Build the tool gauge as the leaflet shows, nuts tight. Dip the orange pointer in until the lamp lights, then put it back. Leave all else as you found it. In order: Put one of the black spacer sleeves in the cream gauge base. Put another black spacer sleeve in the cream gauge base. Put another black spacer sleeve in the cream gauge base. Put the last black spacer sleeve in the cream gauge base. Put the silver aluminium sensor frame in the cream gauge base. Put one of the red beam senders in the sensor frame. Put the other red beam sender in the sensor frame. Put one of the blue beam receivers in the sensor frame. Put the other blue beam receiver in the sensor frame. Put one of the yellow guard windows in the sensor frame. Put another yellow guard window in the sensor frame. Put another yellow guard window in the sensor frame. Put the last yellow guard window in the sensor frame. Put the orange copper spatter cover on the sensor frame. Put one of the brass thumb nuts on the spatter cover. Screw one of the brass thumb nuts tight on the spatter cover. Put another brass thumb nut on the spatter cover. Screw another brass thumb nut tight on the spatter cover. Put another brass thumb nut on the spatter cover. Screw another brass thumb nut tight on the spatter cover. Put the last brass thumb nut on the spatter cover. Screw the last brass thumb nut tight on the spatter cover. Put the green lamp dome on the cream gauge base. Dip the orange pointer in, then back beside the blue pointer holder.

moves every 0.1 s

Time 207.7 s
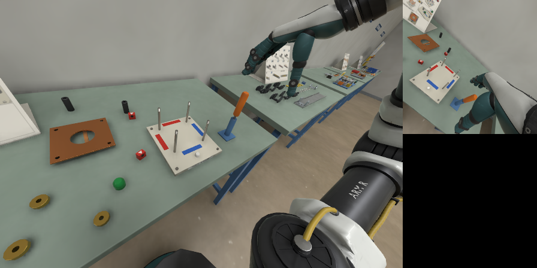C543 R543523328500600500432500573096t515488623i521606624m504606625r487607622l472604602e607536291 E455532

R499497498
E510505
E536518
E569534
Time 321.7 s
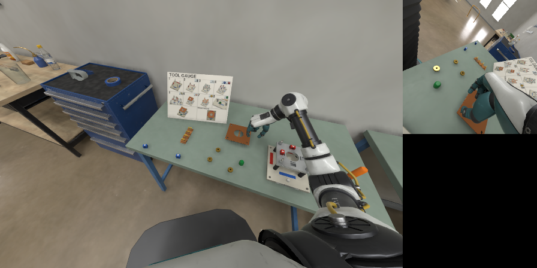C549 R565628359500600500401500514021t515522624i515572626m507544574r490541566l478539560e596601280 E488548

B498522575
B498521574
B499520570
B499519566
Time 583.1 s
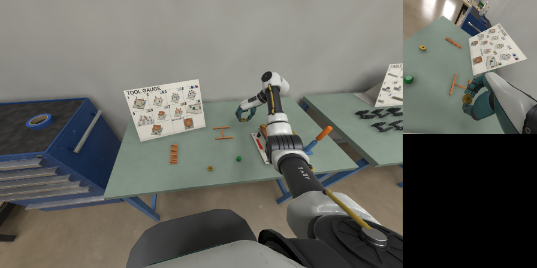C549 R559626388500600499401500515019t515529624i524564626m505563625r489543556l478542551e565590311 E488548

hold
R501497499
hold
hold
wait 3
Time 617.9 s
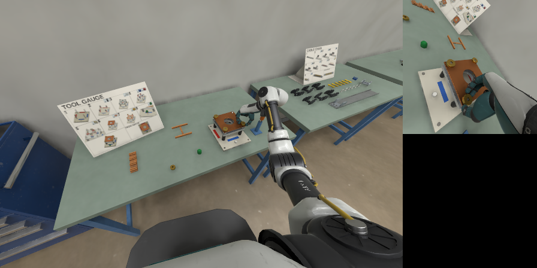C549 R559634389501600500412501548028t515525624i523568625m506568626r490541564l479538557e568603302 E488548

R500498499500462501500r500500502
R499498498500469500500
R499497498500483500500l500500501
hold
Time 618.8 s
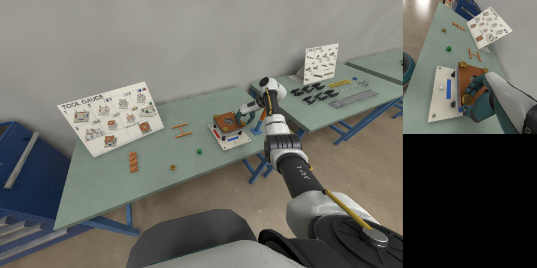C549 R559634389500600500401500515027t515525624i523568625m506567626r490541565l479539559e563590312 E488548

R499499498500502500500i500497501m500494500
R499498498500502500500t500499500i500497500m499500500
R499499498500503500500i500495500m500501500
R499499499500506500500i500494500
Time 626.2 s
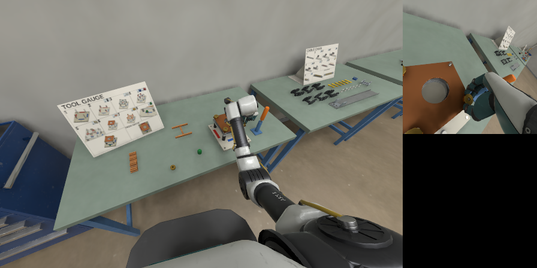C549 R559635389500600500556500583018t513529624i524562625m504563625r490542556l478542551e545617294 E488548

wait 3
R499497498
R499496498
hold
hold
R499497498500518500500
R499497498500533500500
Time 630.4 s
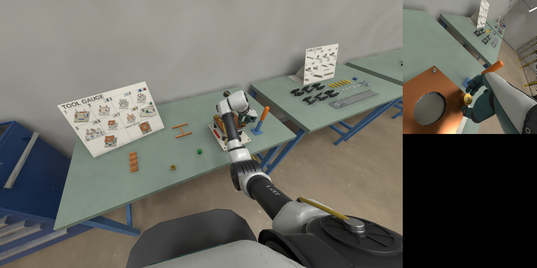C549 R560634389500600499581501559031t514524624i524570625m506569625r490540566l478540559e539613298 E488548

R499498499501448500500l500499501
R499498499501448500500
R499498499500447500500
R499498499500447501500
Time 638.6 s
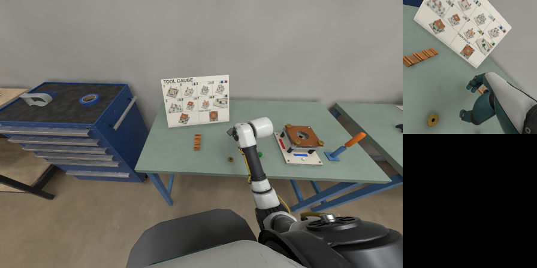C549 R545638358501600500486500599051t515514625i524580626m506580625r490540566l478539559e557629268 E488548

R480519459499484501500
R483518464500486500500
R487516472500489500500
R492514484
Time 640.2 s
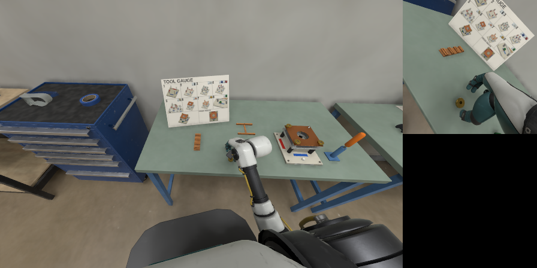C549 R538648345500600500467500594051t515514625i524580626m506580625r490540566l478539559e556633251 E488548

R499504500500496500500t500505500i499498500m500499500
R499510500501492500500t501517498i499492499m500493499r500500498l501500499
R500517499500491500500t500506500i500498500m500498500r499500500l501500500
R500521499500493501500t501516497i500491499m500491499r500500499l500500499
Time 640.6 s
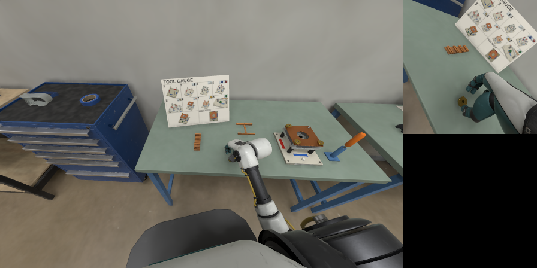C549 R539654345500600500458500591036t515524624i523575625m506576625r490540565l479539559e560632250 E488548

R499519500t500494500i501500500m500499500r500500501l500500501
R499514500i500501500
Rm500503501
hold
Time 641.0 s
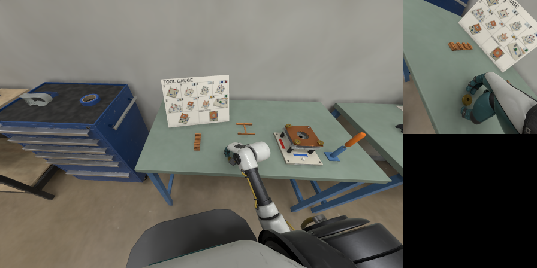C549 R539659345499600500456500590040t515519624i524575625m506575625r490540566l479539559e561632248 E488548

R498499500
hold
R499499500
Rt500505500i500496500m500495499
Rm500495499
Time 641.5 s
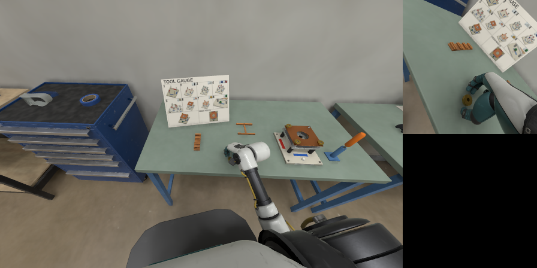C549 R539659345499600500456500590041t515519624i524575625m506575625r490540566l479539560e560632248 E488548

Ri500496500m500495500
Rt500503500i500496500m500496500
Rt500503500i500496500m500496500
Ri500496500m500496500
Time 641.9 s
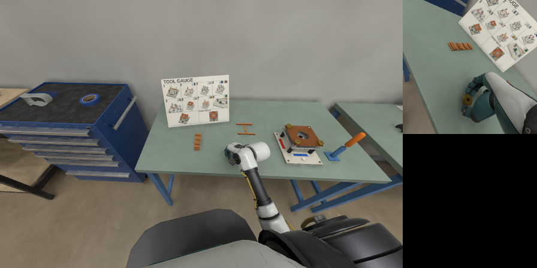C549 R539659345499600500456500590028t515525624i524568625m506568625r490540566l479539560e560632248 E488548

Rt500503500i500496500m500496500
Rt500503500i500496500m500496500
Rt500503500i500496500m500496500
Rt500499500i501500500m500501500
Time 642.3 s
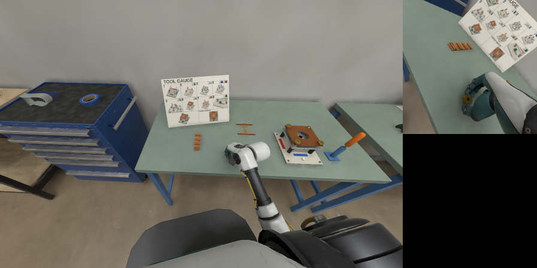C549 R539659345499600500456500590023t515526624i524564626m506564625r490540566l479539560e560632248 E488548

Rt500507499i499497499m500497499r500500499l500500499
Rt501515496i499494498m500494497r500500497l501500497
Rt502520494i498491497m500491496
Rr500500497l501501497
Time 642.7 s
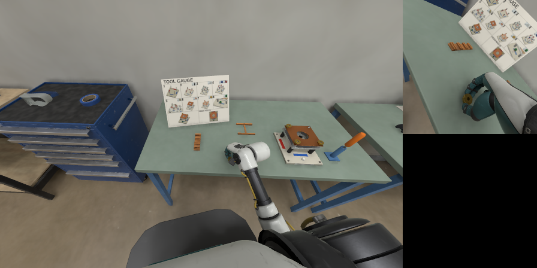C549 R539659345499600500456500590020t516529624i524564625m506563625r490540563l479539557e560632248 E488548

R499492500i499490497m499490497r500500497l501500497
R499479500t501518495r500500497l500500498
R507471505500496499500r500500497l500500498
R522471514500491499500
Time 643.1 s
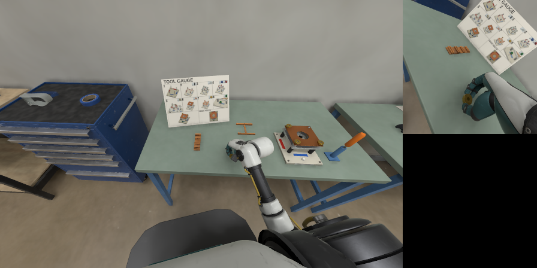C549 R541651346500600500453500588019t516529624i524563625m505563625r490540559l479539554e564631251 E488548

R535475522500487500500r500501497l500501498
R542478526500485500500
R543479527500485500500
R542478527500485500500r499501499l500501499
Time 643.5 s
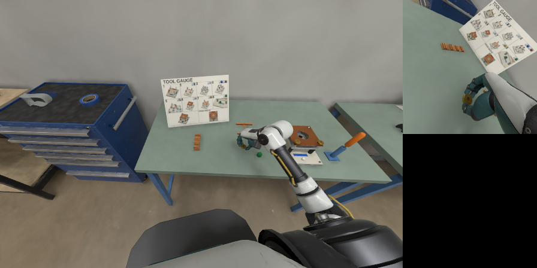C549 R555644355500600500438500579019t516529624i524563625m505563625r491541557l479540552e590615262 E488548

R542478527500485500500
R542478527500485500500
R542479527500485500500r500502499l500501499
R542479527500485500500
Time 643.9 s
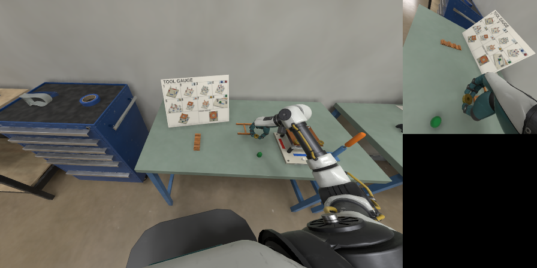C549 R575635367500600500421500561019t516529624i524563625m505563625r490542556l478542551e598601274 E488548

R542479527500485500500
R540480525501486500500
R535482522501487499500
R529485518500489499500
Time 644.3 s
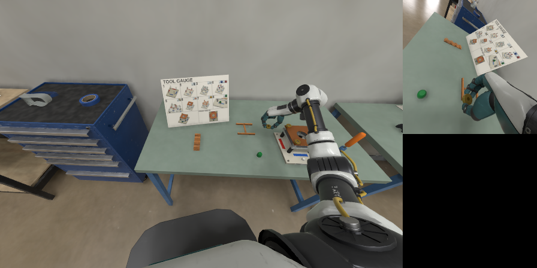C549 R591628377500600501411499545019t516529624i524563625m505563625r490543556l478542551e592593292 E488548

R520489512500492499500
R512492506500495499500
R506494502
R501496499500499499500
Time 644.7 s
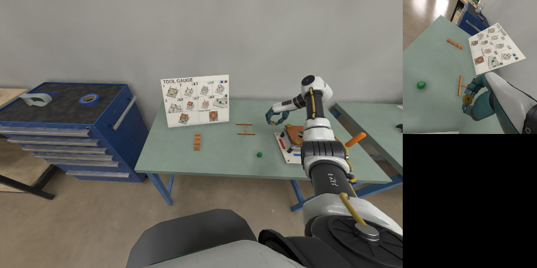C549 R596625380500600500408500539019t516529624i524563625m505563625r490543556l478542551e587586302 E488548

hold
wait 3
R499498498
R499498497
Rt500519494m500491496
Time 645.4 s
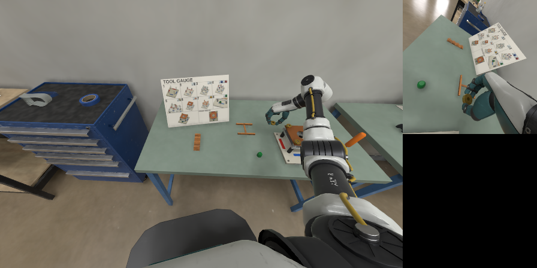C549 R596625380500600500408500539019t516529624i524563625m505563625r490543556l478542551e587586302 E488548

hold
hold
hold
B504493495
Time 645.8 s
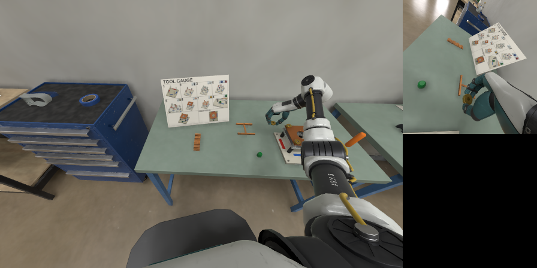C549 R596625380500600500408500539019t514529624i524563625m506563625r490543556l478542551e587586302 E488548

B510480485
B517466476
B522457470
B524451465
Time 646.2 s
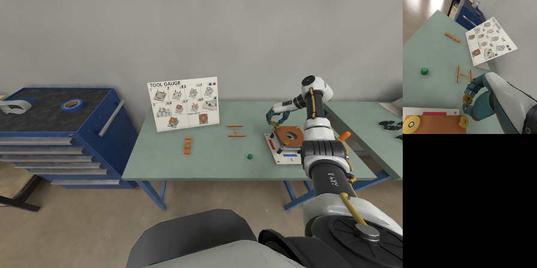C549 R597625381501600501408500539019t514529624i524563625m506563625r490543556l478542551e589586303 E488548

R501500501 B524451465
B522456469
B517465475
B511477483
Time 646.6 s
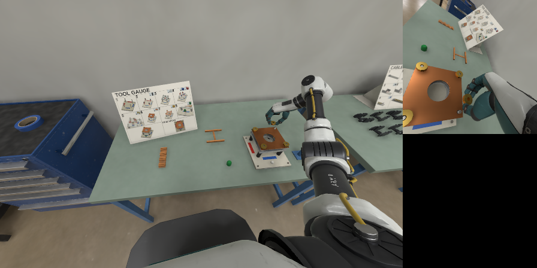C549 R595626379500600500408500539019t514529624i524563625m506563625r490543556l478542551e586586300 E488548

hold
hold
Rt503519494m500490495
hold
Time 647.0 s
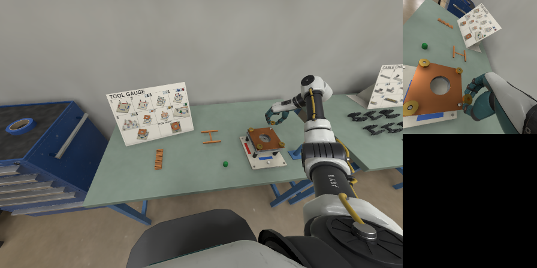C549 R595625380501600500408501539019t515529624i524563625m506563625r490543556l478542551e588587301 E488548

R503501500
hold
hold
hold
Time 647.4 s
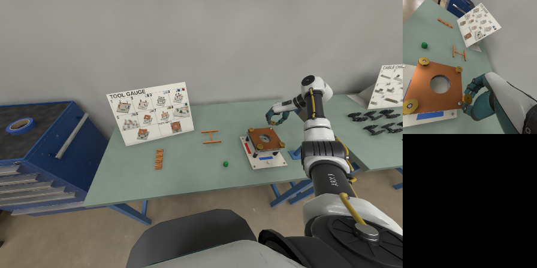C549 R596626380500600500408500539019t516529624i524563625m506562625r490543556l478542551e587586301 E488548

hold
hold
R499498498
R500499498
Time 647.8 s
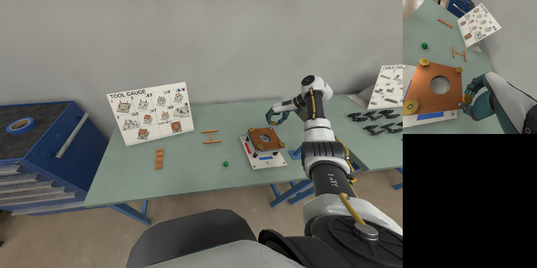C549 R596625380501600500408500539019t516529624i524563625m506562625r490543556l478542551e587586302 E488548

R501504498
R502508498500501500500
R501508498
R500505498
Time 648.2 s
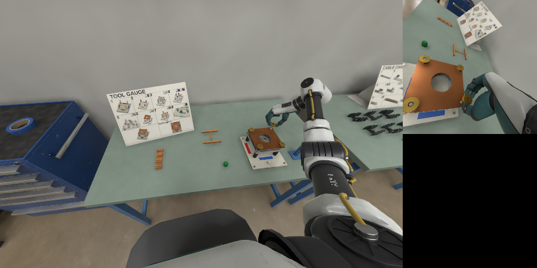C549 R597628380500600500408500540019t516529624i524563625m506562625r490543556l478542551e587586302 E488548

hold
R499499498
hold
Rt500519494m500491497
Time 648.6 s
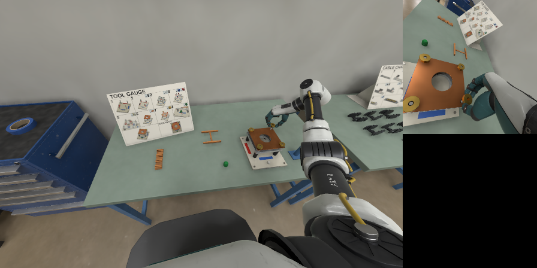C549 R597629380500600500408500540019t516529624i524563625m506562625r490543556l478542551e587587302 E488548

hold
hold
hold
hold
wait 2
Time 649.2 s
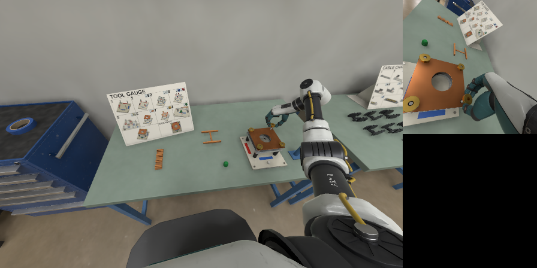C549 R597629380500600500408500540019t514529624i524563625m506563625r490543556l478542551e586587302 E488548

R499501497501500501500
R499504497501500502500
R499506497
R499505497
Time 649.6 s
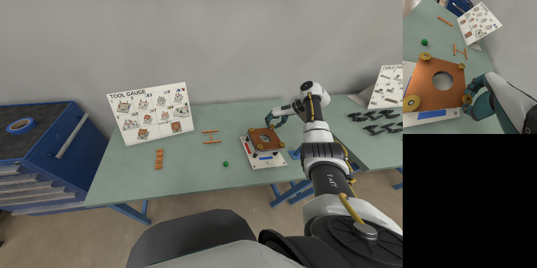C549 R597632380498600501408498540019t514529624i524563625m506563625r490543556l478542551e587587301 E488548

R499504497t503519494m500490495
R499504498
hold
hold
